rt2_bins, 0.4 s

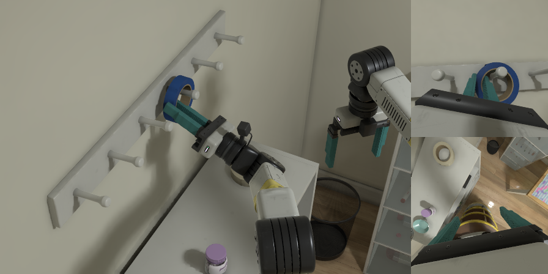R 494 -155 302, 0 0 -100, 0 -100 0, 110. L 681 230 401, 72 61 33, 69 -67 -26, 19. Camera -504 525 1427, 70 -22 -68, -30 -95 0

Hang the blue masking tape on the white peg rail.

0 128 128 128 128 128 128 0 128 128 126 128 128 128 255
